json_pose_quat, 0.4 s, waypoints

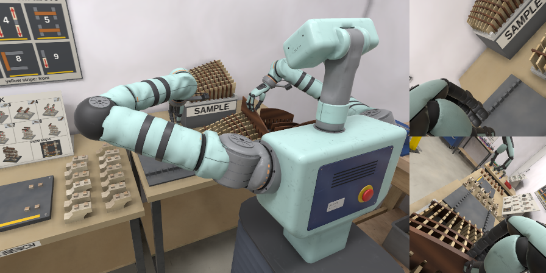R 524 -133 184, 0 8 -100, 8 99 8, 2, tips 12 31 104, 17 45 105, 3 47 105. L 461 242 221, 1 0 -100, -100 0 -1, 12, tips 13 -27 105, 18 -51 105, 3 -52 105. Base. Camera -317 493 658, 77 -36 -52, -40 -91 4
{"right": {"position": [0.524, -0.133, 0.184], "rotation": [0.003, -0.042, -0.998, -0.038], "gripper": 0.002, "thumb": [0.012, 0.031, 0.104], "index": [0.017, 0.045, 0.105], "middle": [0.003, 0.047, 0.105]}, "left": {"position": [0.461, 0.242, 0.221], "rotation": [0.002, -0.707, 0.707, -0.003], "gripper": 0.012, "thumb": [0.013, -0.027, 0.105], "index": [0.018, -0.051, 0.105], "middle": [0.003, -0.052, 0.105]}, "base": [0.000, 0.000, 0.000]}

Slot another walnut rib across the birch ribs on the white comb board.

{"right": {"position": [0.524, -0.133, 0.179], "gripper": 0.000, "thumb": [0.013, 0.041, 0.101], "index": [0.017, 0.038, 0.103], "middle": [0.003, 0.044, 0.104]}}
